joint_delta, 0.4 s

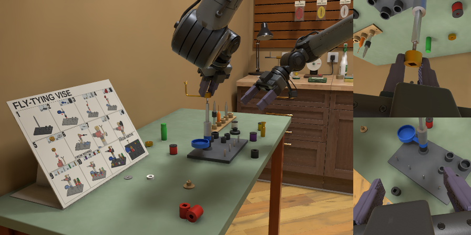R joints -54 -7 36 117 -66 -8 -11, 153 -256 174, 61 46 -64, 60 -80 0, 94. L joints 32 7 -86 99 -20 -66 -114, 303 -195 221, 38 -43 -82, 76 66 0, 25. Torso joints 703. Base. Camera 58 954 424, 29 -93 -24, -96 -29 -3

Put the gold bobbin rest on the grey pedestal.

L506502485490514512501477 B500500500
